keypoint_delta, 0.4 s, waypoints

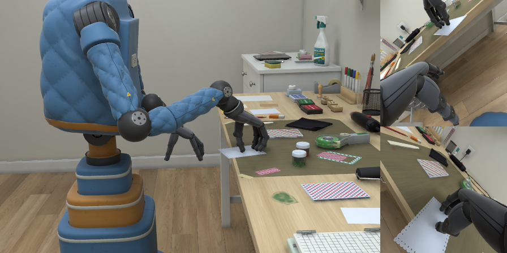R 173 455 1415, 1 100 0, 92 -1 39, 29, tips 17 24 124, 26 70 125, 6 70 125, -15 70 121. L -42 527 1547, 0 100 0, -100 0 -1, 96, tips 17 13 122, 29 -106 123, 6 -107 125, -18 -107 121. Camera 1222, -1 26 97, 100 4 0

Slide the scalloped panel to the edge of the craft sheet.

R470490491499502502512498508t500495500i500503500m500502500r500502500 L500500500501500500501500500
